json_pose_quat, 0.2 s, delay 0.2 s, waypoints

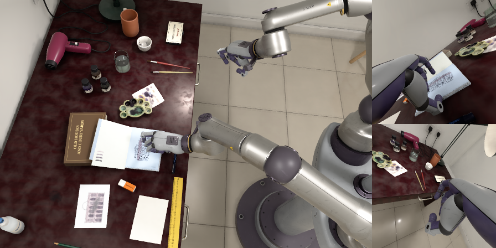R 521 -281 185, -4 2 -100, 81 -58 -4, 17, tips 17 24 115, 26 79 114, 6 36 98, -11 31 88. L 742 29 27, 45 6 -89, -88 -11 -46, 33, tips 17 -13 126, 26 -89 127, 6 -36 99, -11 -31 88. Camera 587 462 1121, 5 -45 -89, -97 -23 7
{"right": {"position": [0.521, -0.281, 0.185], "rotation": [0.016, -0.890, -0.455, 0.012], "gripper": 0.017, "thumb": [0.017, 0.024, 0.115], "index": [0.026, 0.079, 0.114], "middle": [0.006, 0.036, 0.098], "ring": [-0.011, 0.031, 0.088]}, "left": {"position": [0.742, 0.029, 0.027], "rotation": [0.176, -0.729, 0.643, -0.156], "gripper": 0.033, "thumb": [0.017, -0.013, 0.126], "index": [0.026, -0.089, 0.127], "middle": [0.006, -0.036, 0.099], "ring": [-0.011, -0.031, 0.088]}}

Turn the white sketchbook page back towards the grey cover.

{"right": {"position": [0.522, -0.281, 0.186], "gripper": 0.016, "index": [0.025, 0.079, 0.114], "middle": [0.005, 0.036, 0.098], "ring": [-0.011, 0.030, 0.087]}, "left": {"position": [0.740, 0.028, 0.029], "rotation": [0.240, -0.710, 0.627, -0.213], "gripper": 0.034, "thumb": [0.016, -0.013, 0.127], "index": [0.026, -0.090, 0.127], "middle": [0.005, -0.036, 0.099], "ring": [-0.011, -0.031, 0.087]}}
